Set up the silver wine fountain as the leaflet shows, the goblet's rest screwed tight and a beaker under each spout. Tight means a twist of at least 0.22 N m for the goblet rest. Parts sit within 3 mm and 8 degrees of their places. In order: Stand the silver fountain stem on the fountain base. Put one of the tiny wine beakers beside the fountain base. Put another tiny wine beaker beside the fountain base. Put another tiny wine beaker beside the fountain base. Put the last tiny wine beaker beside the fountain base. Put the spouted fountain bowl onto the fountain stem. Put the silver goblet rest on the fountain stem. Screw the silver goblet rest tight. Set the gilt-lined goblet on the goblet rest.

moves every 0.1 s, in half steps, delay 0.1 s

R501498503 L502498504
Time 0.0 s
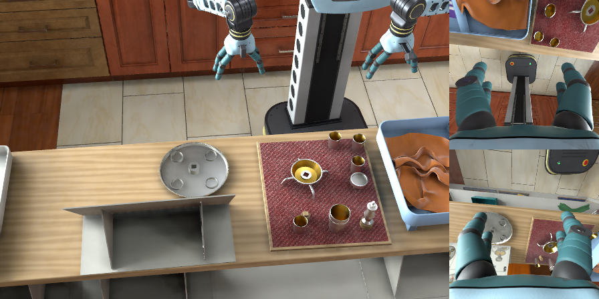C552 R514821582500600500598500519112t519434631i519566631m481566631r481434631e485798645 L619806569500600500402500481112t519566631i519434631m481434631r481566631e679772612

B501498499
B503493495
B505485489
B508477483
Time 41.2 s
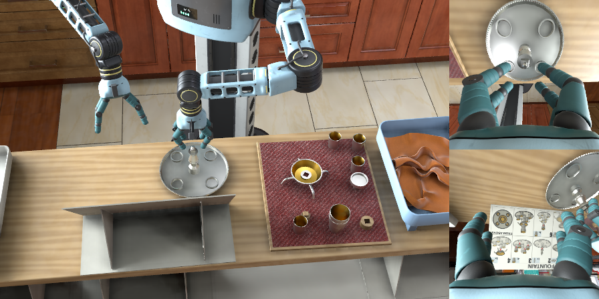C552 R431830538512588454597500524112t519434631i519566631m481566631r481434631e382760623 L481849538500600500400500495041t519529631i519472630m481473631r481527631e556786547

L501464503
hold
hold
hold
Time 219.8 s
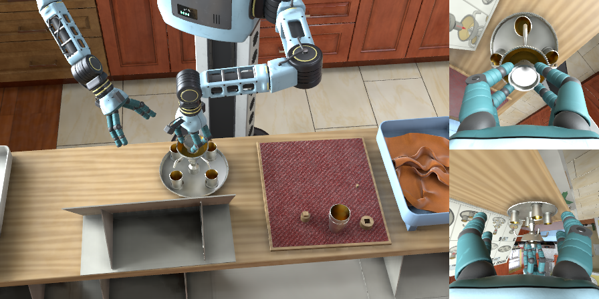C552 R437854553559571460556500583112t519434631i519566631m481566631r481434631e373773631 L481844534500600500429500571030t519523630i519477630m481478630r481523630e556784547

L502504501500530500500i503536482m503533484r503465482
L500504500500526500500i503536482m503533484r503465482
Li503536482m503533484r503465482
Li503536482m503533484r503465482
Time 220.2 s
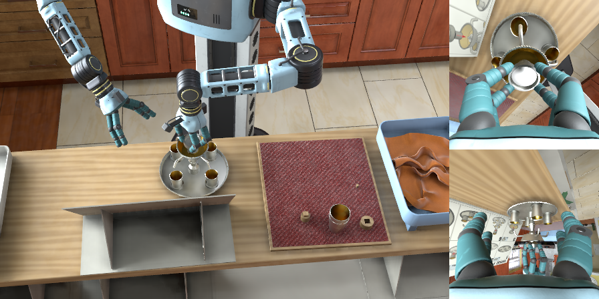C552 R437854553559571460556500583112t519434631i519566631m481566631r481434631e373773631 L481844534500600500440500580030t519523630i519477630m481478630r481523630e556784547

Li503536482m503533484r503465482
Li503536482m503533484r503465482
Li503536482m503533484r503465482
Li503536482m503533484r503465482
L502504501500508500500i503536482m503533484r503465482
L502504501500522500500i503536482m503533484r503465482
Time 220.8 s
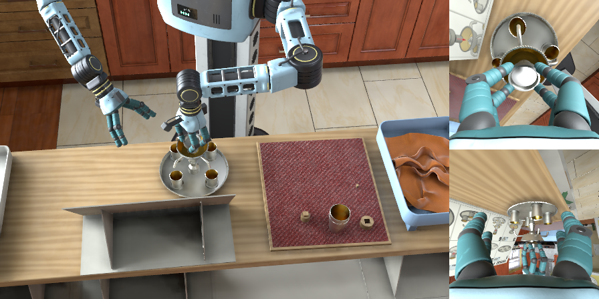C552 R437854553559571460556500583112t519434631i519566631m481566631r481434631e373773631 L481844534500600500442500581030t519523630i519477630m481478630r481523630e556784547

L502504501500530500500i503536482m503533484r503465482
L502504501499530502500i503536482m504533484r503465482
L502504501499522502500i503536482m504533484r503465482
Li503536482m504533484r503465482
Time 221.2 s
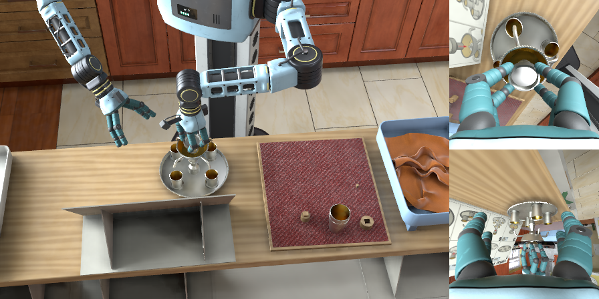C552 R437854553559571460556500583112t519434631i519566631m481566631r481434631e373773631 L481844534500600500453500588030t519523630i519477630m481478630r481523630e556784547

Li503536482m504533484r503465482
Li504536482m504533484r503465482
Li504536482m504533484r504465482
Li504536482m504533484r504465482
L500504500500504500500i504536482m504533484r504465482
L500504500500514500500i504536482m504533484r504465482
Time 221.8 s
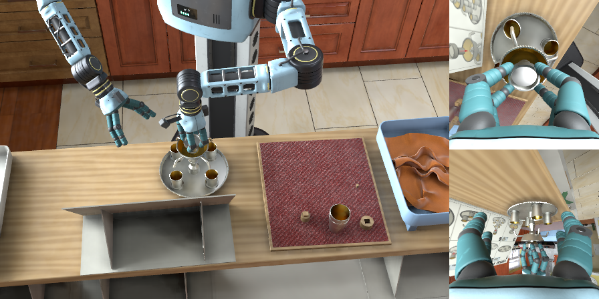C552 R437854553559571460556500583112t519434631i519566631m481566631r481434631e373773631 L481844534500600500457500590030t519523630i519477630m481478630r481523630e556784547

L502504501500526500500i504536482m504533484r504465482
L502504501500534500500i504536482m504533484r504465482
L502504501500534500500i504536482m504533484r504465482
L500504500500524500500i504536482m504533484r504465482
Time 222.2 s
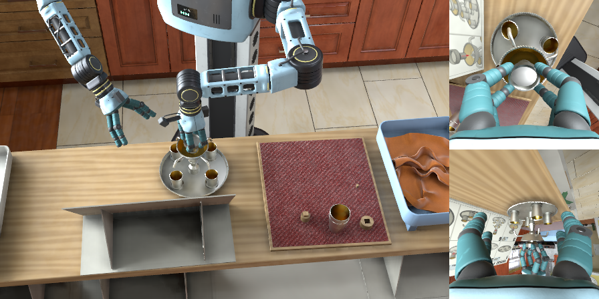C552 R437854553559571460556500583112t519434631i519566631m481566631r481434631e373773631 L481844534500600500467500594030t519523630i519477630m481478630r481523630e556784547

Li504536482m504533484r504465482
Li504536482m504533484r504465482
L502504501i504536482m504533484r504465482
Li504536482m504533484r504465482
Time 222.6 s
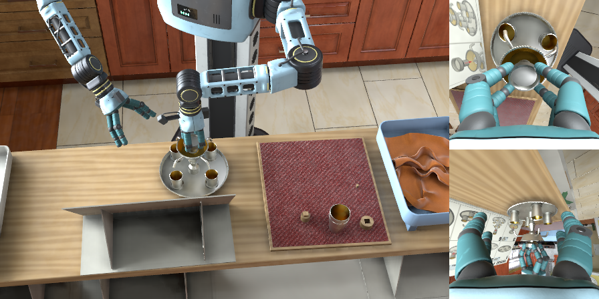C552 R437854553559571460556500583112t519434631i519566631m481566631r481434631e373773631 L481844534500600500476500597030t519523630i519477630m481478630r481523630e556784547

Li504536482m504533484r504465482
L502504501500510500500i504536481m504533484r504465481
L502504501500522500500t498479493i504536481m504533484r504465481
L502504501500532500500i504536481m504533484r504465481
L502504501500536500500i504536482m504533484r504465482
L502504501500530500500i504536481m504533484r504465481
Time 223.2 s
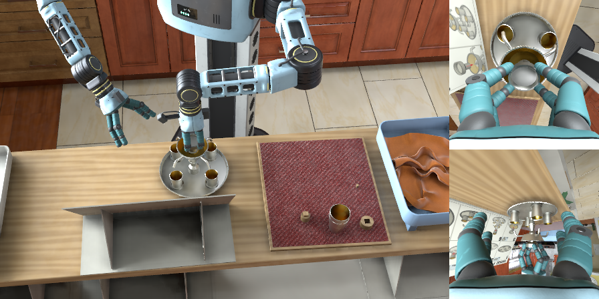C552 R437854553559571460556500583112t519434631i519566631m481566631r481434631e373773631 L481844534500600500485500599030t519523630i519477630m481478630r481523630e556784547

Li504536481m504533484r504465481
Li504536481m504533484r504465481
L502504501500506500500i504536481m504533484r504465481
Li504536481m504533484r504465481
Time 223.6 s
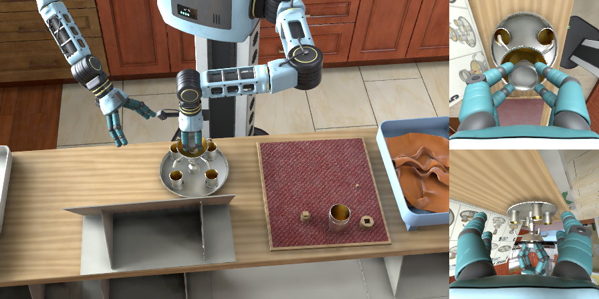C552 R437854553559571460556500583112t519434631i519566631m481566631r481434631e373773631 L481844534500600500496500600030t519523630i519477630m481478630r481523630e556785547

Li504536481m504533484r504465481
L502504501500506500500i504536481m504533484r504465481
L502504501500518500500i504536481m504533484r504465481
L502504501500530500500i504536481m504533484r504465481
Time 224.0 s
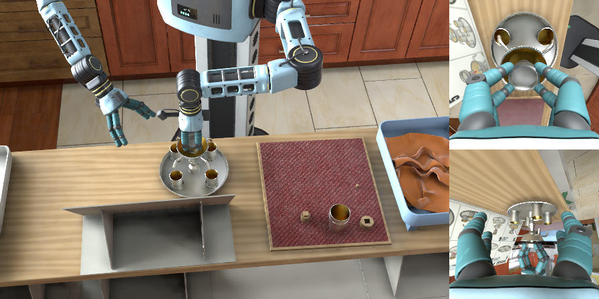C552 R437854553559571460556500583112t519434631i519566631m481566631r481434631e373773631 L481844534500600500498500600030t519523630i519477630m481478630r481523630e556785547

L502504501500530500500i504536481m504533484r504465481
Li504536481m504533484r504465481
Li504536481m504533484r504465481
Li504536481m504533484r504465481
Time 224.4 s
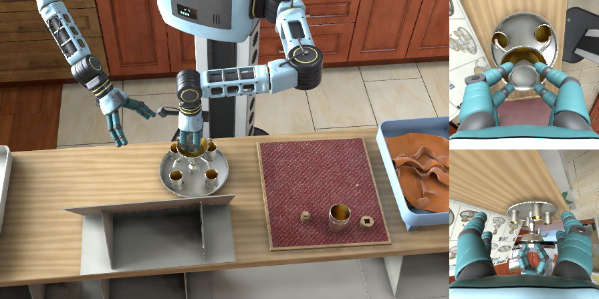C552 R437854553559571460556500583112t519434631i519566631m481566631r481434631e373773631 L481844534500600500510500599030t519523630i519477630m481478630r481523630e556785547

Li504536481m504533484r504465481
Li504536481m504533484r504465481
Li504536481m504533484r504465481
Li504536481m504533484r504465481
Lt499489497i503520493m503518494r503481493
L502502501t500499500i500499500m500499500r500499500
Lt500502500i500498500m500498500r500502500
L502500501t499504500i500496500m500496500r500504500
Lt499511500i500490500m500490500r500510500
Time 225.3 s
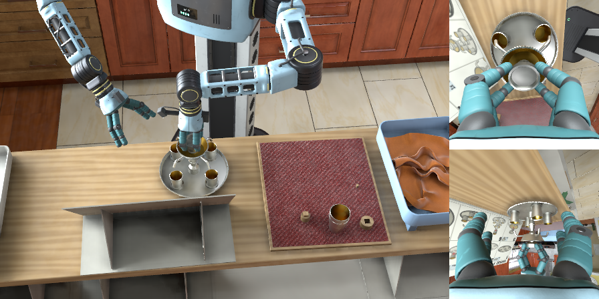C552 R437854553559571460556500583112t519434631i519566631m481566631r481434631e373773631 L481844534500600500511500599034t520524630i519474631m481476630r481525630e556785547

Lt499514500i500487500m500486500r500513500
Lt499512500i500491500r500510500
Lt500505501m500494501r500505501
Lt500500501m500499501
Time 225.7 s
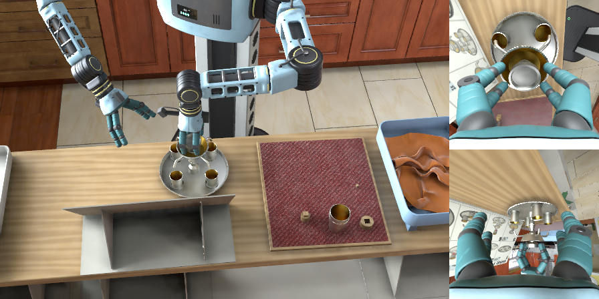C552 R437854553559571460556500583112t519434631i519566631m481566631r481434631e373773631 L481844533500600500512500599059t519538630i519463631m481463630r481537631e556785547

hold
L501494503r500499500
L501484503
L501476503e497482501
L501470503e497482501
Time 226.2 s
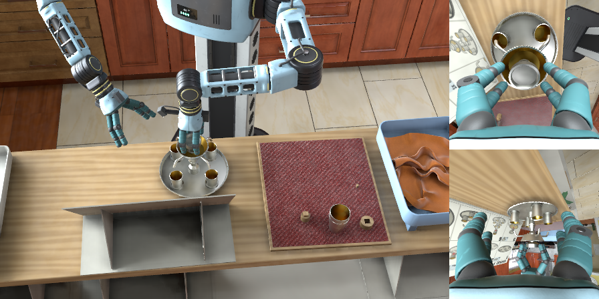C552 R437854553559571460556500583112t519434631i519566631m481566631r481434631e373773631 L481843534500600500512500599059t519537631i519463631m481463631r481537631e556784547

L502468501
L502468501
L502474501
hold
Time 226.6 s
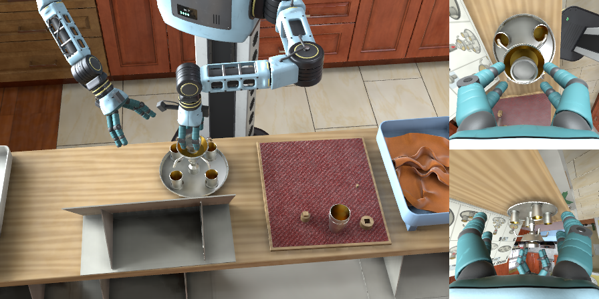C552 R437854553559571460556500583112t519434631i519566631m481566631r481434631e373773631 L481839534500600500512500599059t519537631i519463631m481463631r481537631e556782547

hold
hold
hold
L525496485500488500500
L550494467500478500500
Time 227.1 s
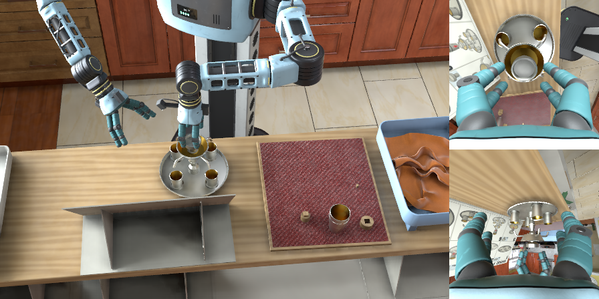C552 R437854553559571460556500583112t519434631i519566631m481566631r481434631e373773631 L481837534500600500512500599059t519537631i519463631m481463631r481537631e556781547

L573494453500468500500
L580494448499466502500
L582494449500466500500
L580494448500466500500
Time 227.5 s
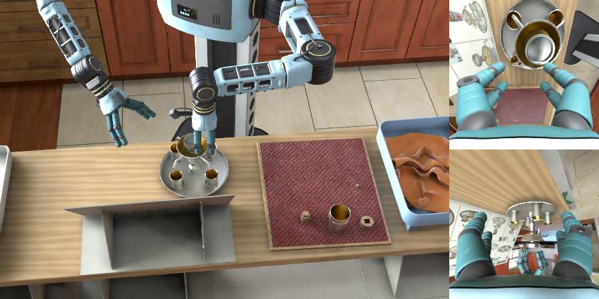C552 R437854553559571460556500583112t519434631i519566631m481566631r481434631e373773631 L492836526500600500495500600059t519537631i519463631m481463631r481537631e564781549

L580494448500464500500
L583496447498464499500
L590500451498462499500
L600504458499462497500
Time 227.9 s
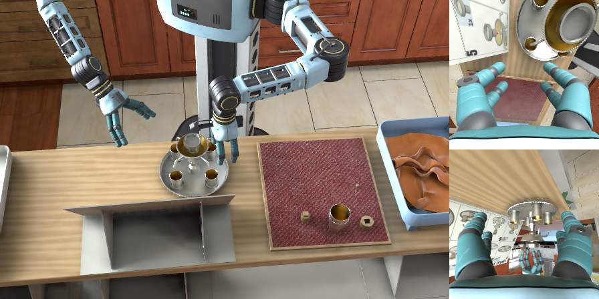C552 R437854553559571460556500583112t519434631i519566631m481566631r481434631e373773631 L505835517499600500475500597059t519537631i519463631m481463631r481537631e573782552

L606506463500460500500e558500532
L609508466500460500500
L609508466500460500500
L609510463499460497500
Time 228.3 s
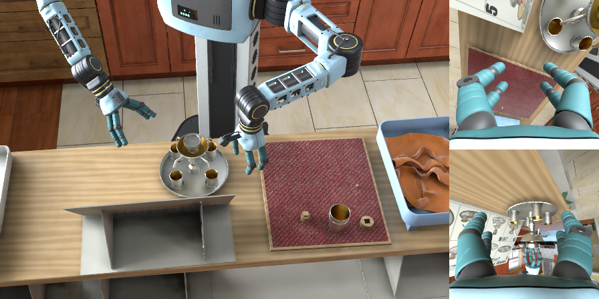C552 R437854553559571460556500583112t519434631i519566631m481566631r481434631e373773631 L522836511499600500454499589059t519537631i519463631m481463631r481537631e582782557

L607514462499464497500
L605520458499466497500
L602522454500470500500
L602522451500472500500
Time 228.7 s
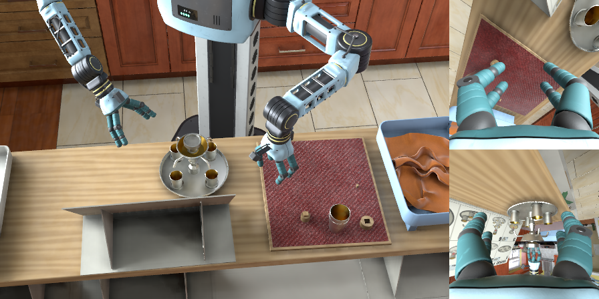C552 R437854553559571460556500583112t519434631i519566631m481566631r481434631e373773631 L540839504500600500437499577059t519537631i519463631m481463631r481537631e589784562

L603522450498472499500
L603522450498472499500
L603522450498472499500e498500499
L604522451498472499500
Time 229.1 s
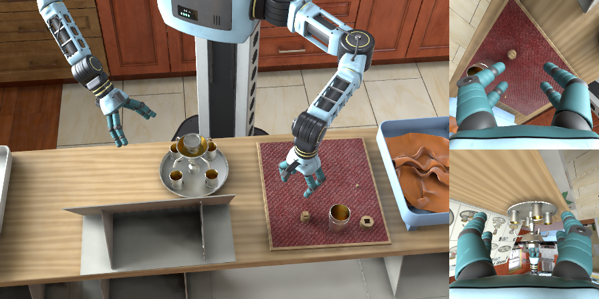C552 R437854553559571460556500583112t519434631i519566631m481566631r481434631e373773631 L557843495499600501425499566059t519537631i519463631m481463631r481537631e591786564

L604522451499472497500
L599524452498474499500
L579524461497480498500
L559524472497486498500
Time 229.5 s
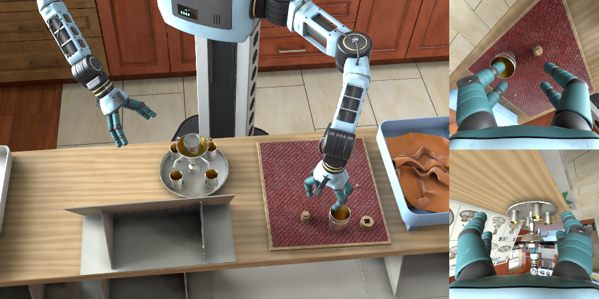C552 R437854553559571460556500583112t519434631i519566631m481566631r481434631e373773631 L574847487499600501416498554059t519537631i519463631m481463631r481537631e590786563

L543524479497492498500
L535522484499494497500
L522516490
hold
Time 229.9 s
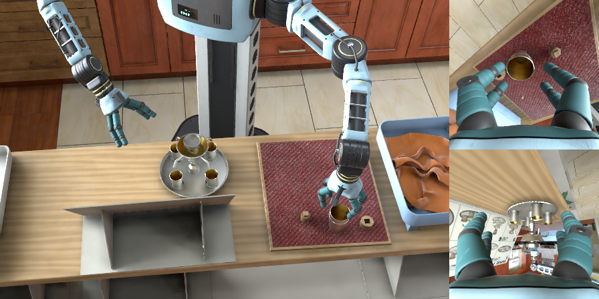C552 R437854553559571460556500583112t519434631i519566631m481566631r481434631e373773631 L582851484499600501413499549059t519537631i519463631m481463631r481537631e587788560

hold
hold
L499496502
hold
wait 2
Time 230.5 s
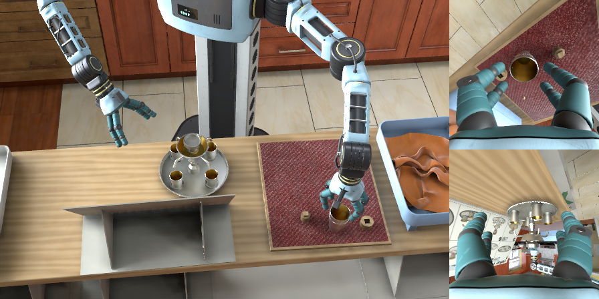C552 R437854553559571460556500583112t519434631i519566631m481566631r481434631e373773631 L583852483500600501413500549059t519537631i519463631m481463631r481537631e586789559

hold
hold
L498496503
hold
hold
L498498503
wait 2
L498506503t500497499i500505500m500505499r500495499
L500514504t500490499i500515499m500515498r500485498
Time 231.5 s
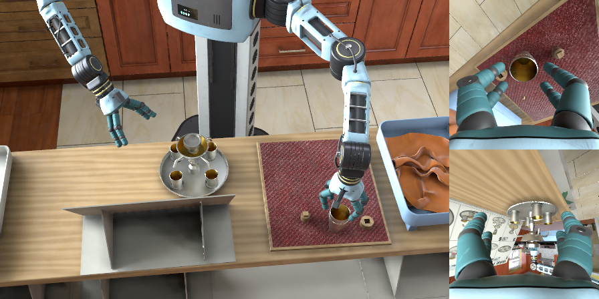C552 R437854553559571460556500583112t519434631i519566631m481566631r481434631e373773631 L582852483500600501413500549059t519537631i519463631m481463631r481537631e586789559

L500522504t500495499i500508500m500507499r500493499
L500524504t500501500i500498500m500497500r500503500
L500524504497498501500i500493501m500493501r500507501
L500522504r500506501
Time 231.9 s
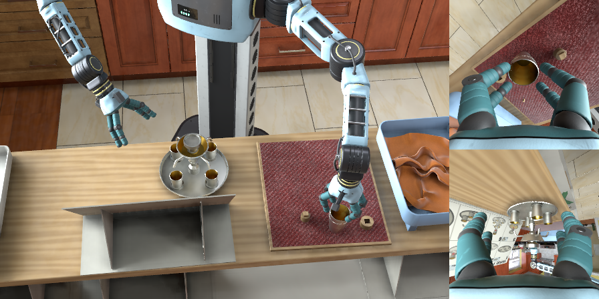C552 R437854553559571460556500583112t519434631i519566631m481566631r481434631e373773631 L582856483500600501413500549047t519533630i519469631m481469630r481531630e585790559

L501522505
L501522505500500500500
hold
hold
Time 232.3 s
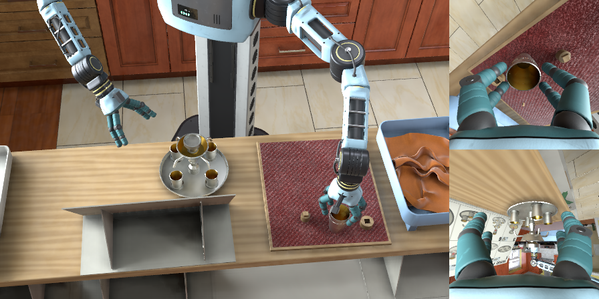C552 R437854553559571460556500583112t519434631i519566631m481566631r481434631e373773631 L583860483500600500412500548053t519535631i519465631m481466631r481535631e586791560

L499502502
hold
hold
hold
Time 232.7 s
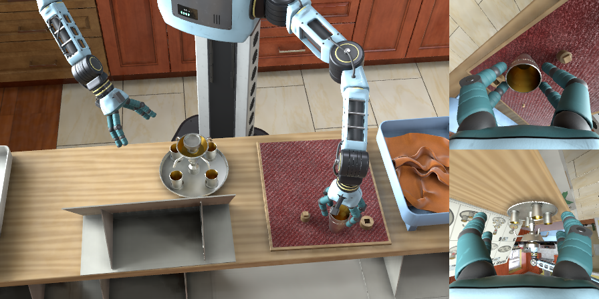C552 R437854553559571460556500583112t519434631i519566631m481566631r481434631e373773631 L583861483500600500412500548053t519535631i519465631m481466631r481535631e585792559

Lt500495500i500505500m500505500r500495500
hold
Lt500495500i500505500m500505500r500495500
Lt500496500i500505500m500505500r500495500
Lt500496500i500505500m500505500r500495500
Lt500496501i500506500m500505500r500495500
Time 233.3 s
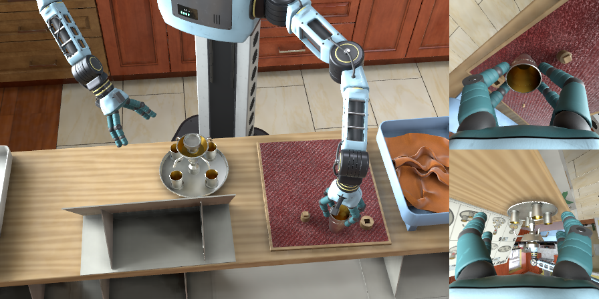C552 R437854553559571460556500583112t519434631i519566631m481566631r481434631e373773631 L583861483500600500412500548043t519529631i519470631m481471631r481530631e585792559

Lt500501500i500501500m500501500r500495500
Lt500499500i500502500m500502500r500499500
Lt500495498i500508498m500508498r500493498
Lt500490497i500515496m500514496r500487496
